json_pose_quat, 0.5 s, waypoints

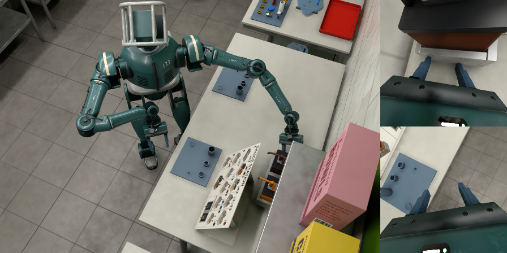R 405 -58 126, 53 0 -85, 1 -100 1, 70. L 595 582 42, 67 -13 -74, -57 -72 -39, 60. Base. Camera 1237 -87 1679, -50 11 -86, 25 97 -2
{"right": {"position": [0.405, -0.058, 0.126], "rotation": [0.002, 0.961, 0.005, 0.275], "gripper": 0.070}, "left": {"position": [0.595, 0.582, 0.042], "rotation": [0.077, -0.856, 0.368, -0.356], "gripper": 0.060}, "base": [0.000, 0.000, 0.000]}

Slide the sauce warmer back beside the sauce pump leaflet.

{"right": {"position": [0.407, -0.058, 0.125], "rotation": [0.001, 0.962, 0.005, 0.275]}, "left": {"position": [0.617, 0.559, 0.043], "rotation": [0.072, -0.850, 0.367, -0.370]}}
